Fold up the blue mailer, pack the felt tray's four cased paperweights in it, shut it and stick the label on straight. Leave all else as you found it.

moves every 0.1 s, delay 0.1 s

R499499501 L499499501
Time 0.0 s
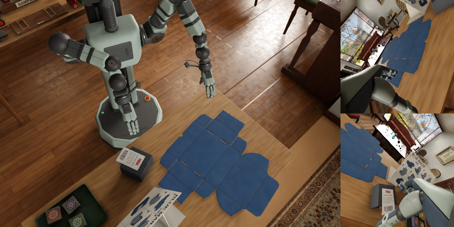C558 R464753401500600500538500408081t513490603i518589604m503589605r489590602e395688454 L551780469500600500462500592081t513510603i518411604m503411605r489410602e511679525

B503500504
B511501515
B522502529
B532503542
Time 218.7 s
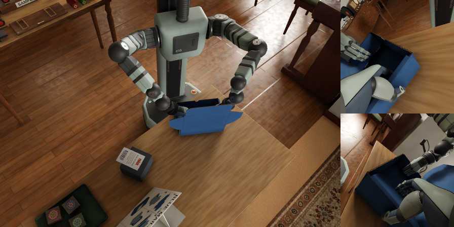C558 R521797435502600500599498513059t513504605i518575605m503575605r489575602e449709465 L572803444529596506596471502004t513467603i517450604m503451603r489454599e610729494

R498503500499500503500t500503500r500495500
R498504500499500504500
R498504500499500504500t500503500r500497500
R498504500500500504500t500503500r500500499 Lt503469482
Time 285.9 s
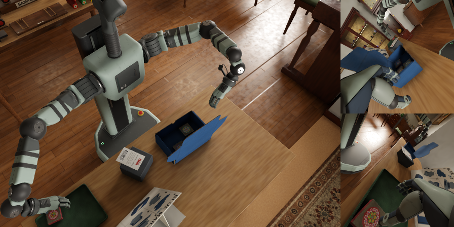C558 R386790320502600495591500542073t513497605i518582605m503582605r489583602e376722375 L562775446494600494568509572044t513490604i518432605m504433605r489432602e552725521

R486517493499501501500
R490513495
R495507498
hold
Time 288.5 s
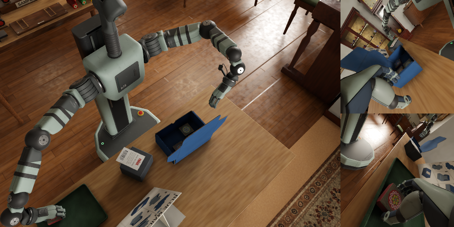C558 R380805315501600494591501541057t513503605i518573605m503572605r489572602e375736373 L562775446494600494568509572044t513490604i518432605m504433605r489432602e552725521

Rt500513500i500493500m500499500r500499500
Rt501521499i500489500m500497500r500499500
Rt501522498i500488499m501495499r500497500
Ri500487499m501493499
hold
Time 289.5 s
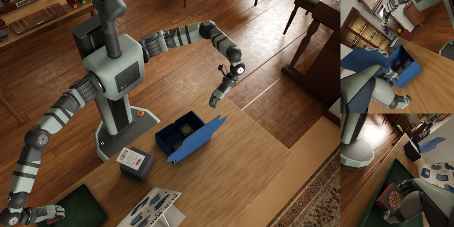C558 R380803315501600494591501541053t513506605i518571605m504572605r490572602e375734373 L561775446494600494568509572044t513490604i518432605m504433605r489432602e552725521

R501480502
R500487501
R500495501
hold
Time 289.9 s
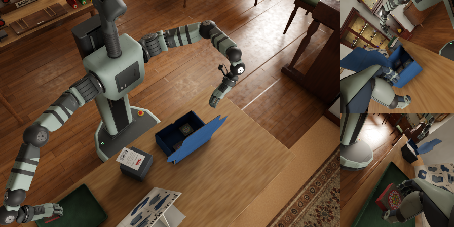C558 R380797315501600494591502541053t513506605i518571605m504572605r490572602e376730373 L562775446494600494568509572044t513490604i518432605m504433605r489432602e552725521

hold
R511481507500499500500
R521465513
R525463517500499500500
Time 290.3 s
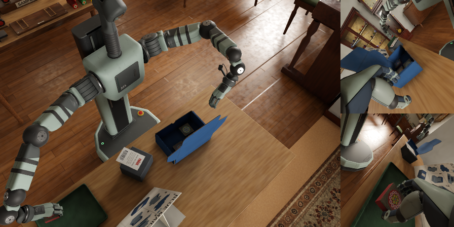C558 R382794316501600495591501542053t513506605i518571605m504572605r490572602e376728374 L561775446494600494568508572044t513490604i518432605m504433605r489432602e552725521

R526472519500498500500
R528481519
R531487520500498500500
R534489521500498500500
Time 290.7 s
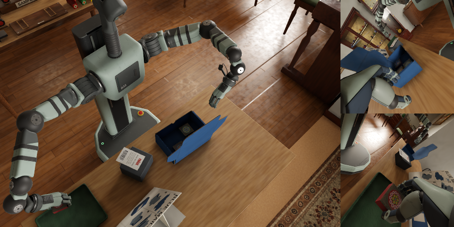C558 R393782323501600494590502544053t513506605i518571605m504572605r490572602e374714380 L562775446494600494568509572044t513490604i518432605m504433605r489432602e552725521

R537490523500498500500
R539491524500498500500
R541493525500498500500e492509500
R541494526500498500500e491519494
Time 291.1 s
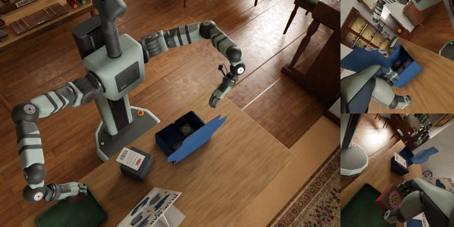C558 R409778332501600494589502546053t513506605i518571605m504572605r490572602e371709385 L562775446494600494568509572044t513490604i518432605m504433605r489432602e552725521

R540494527501498499500e493520493
R540494528501498499500
R541496530500498500500e501513493
R542497530500497500500e504515490
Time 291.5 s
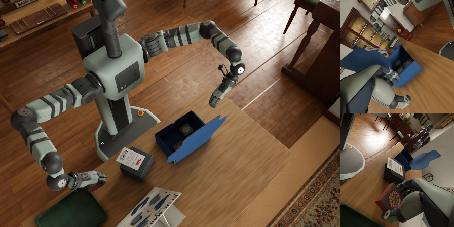C558 R427776343501600494587502549053t513506605i518571605m504571605r490572602e367716383 L562775446494600494568508572044t513490604i518432605m504433605r489432602e552725521

R540498529e508513489
R539498530500498499500
R538499532500498499500
R538499534500498499500e515496494
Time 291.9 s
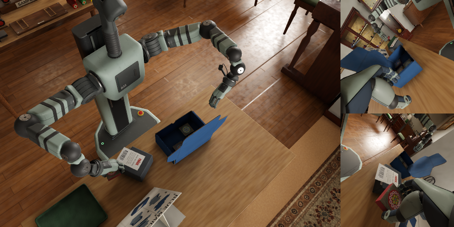C558 R445776356501600494585503552053t513506605i518571605m504571605r490572602e370721379 L562775446494600494568509572044t513490604i518432605m504433605r489432602e552725521

R537499536500498499500
R537500537500498499500
R537500538500498499500
R536500538500498499500
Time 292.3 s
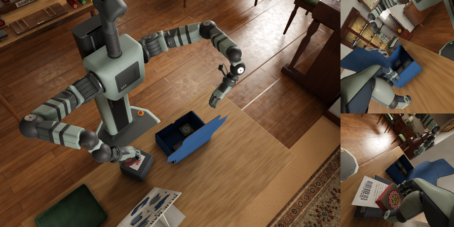C558 R462776370501600494584503554053t513506605i518571605m504571605r490572602e377718377 L562775446494600494568509572044t513490604i518432605m504433605r489432602e552725521

R536500537500498499500
R537501535501498499500
R538501533501498500500
R540501532500498500500
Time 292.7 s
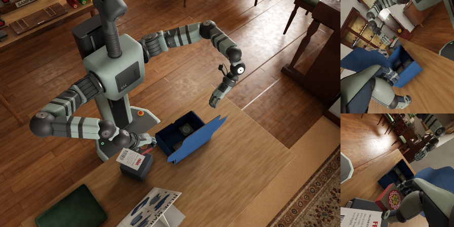C558 R478776386502600494583502556053t513506605i518571605m504571605r490572602e391711375 L562775446494600494568509572044t513490604i518432605m504433605r489432602e552725521

R540501531500498499500
R540503529500498499500
R538505526500498499500
R531508523
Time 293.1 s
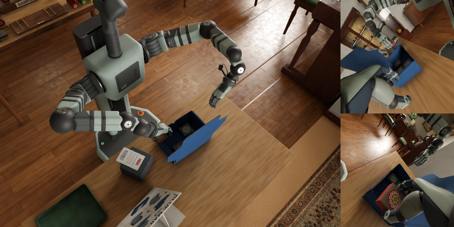C558 R496778399501600494581502559053t513506605i518571605m504571605r490572602e410706376 L562775446494600494568509572044t513490604i518432605m504433605r489432602e552725521

R523513519500499499500
R514523514
R509531510e522518496
R504531504
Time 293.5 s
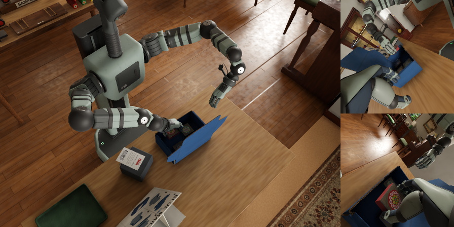C558 R507784408502600494580502560053t513506605i518571605m504571605r490572602e425708378 L562775446494600494568509572044t513490604i518432605m504433605r489432602e552725521

R500527501
R498522500
R498517500500499500500
R499509500
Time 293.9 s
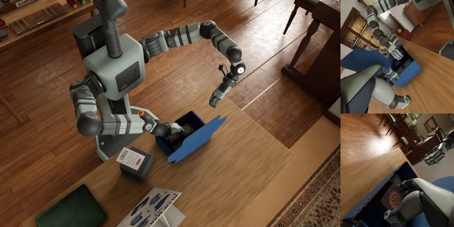C558 R509797409502600494580502560053t513506605i518571605m504571605r490572602e430715376 L562775446494600494568509572044t513490604i518432605m504433605r489432602e552725521

Rt499520498m499494499
hold
hold
hold
hold
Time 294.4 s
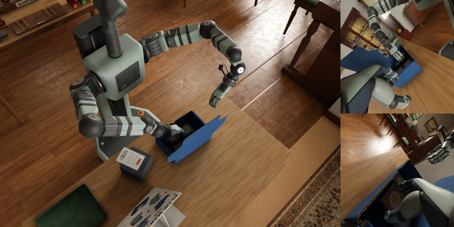C558 R509799409502600494579502561053t513506605i518571605m503571605r489572602e431716376 L562775446494600494568509572044t513490604i518432605m504433605r489432602e552725521

R498499499
R497499499
hold
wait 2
R499506500
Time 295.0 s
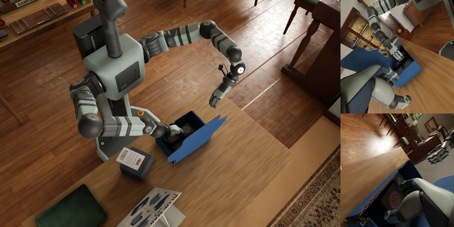C558 R508799408502600494579502561053t513506605i518571605m503571605r489572602e430716376 L562775446494600494568509572044t513490604i518432605m504433605r489432602e552725521

R499512500
R499512500
R500509500
R499507501
